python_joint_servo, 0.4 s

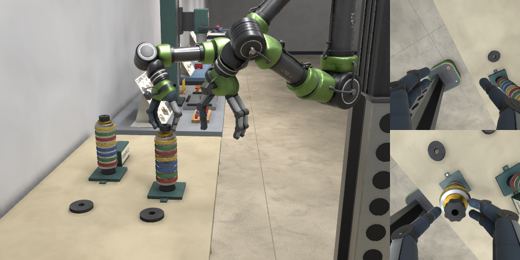R joints -22 38 51 33 -113 58, 576 46 246, 0 1 -100, 88 -48 -1, 50, tips 0 -34 146, 12 33 146, -12 33 147. L joints 36 -8 130 38 -102 126, 381 357 332, 0 -1 -100, 84 -55 0, 90, tips 0 54 145, 12 -53 146, -12 -53 147. Torso joints 842. Base. Camera 355 1358 631, 9 -95 -29, -100 -9 -1
right.servo_j([-0.392, 0.662, 0.897, 0.583, -1.975, 1.011])
right.gripper.move(0.050)
right.move_thumb(0.000, -0.034, 0.146)
right.move_index(0.012, 0.033, 0.146)
right.move_middle(-0.012, 0.033, 0.147)
left.servo_j([0.633, -0.140, 2.267, 0.669, -1.785, 2.195])
left.gripper.move(0.090)
left.move_thumb(0.000, 0.054, 0.145)
left.move_index(0.012, -0.053, 0.146)
left.move_middle(-0.012, -0.053, 0.147)
torso.move(0.842)
base.move(0.000, 0.000, 0.000)

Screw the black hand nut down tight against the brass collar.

right.servo_j([-0.392, 0.663, 0.894, 0.581, -1.973, 1.010])
right.gripper.move(0.039)
right.move_thumb(0.000, -0.028, 0.146)
right.move_index(0.012, 0.029, 0.146)
right.move_middle(-0.012, 0.028, 0.147)
left.gripper.move(0.089)
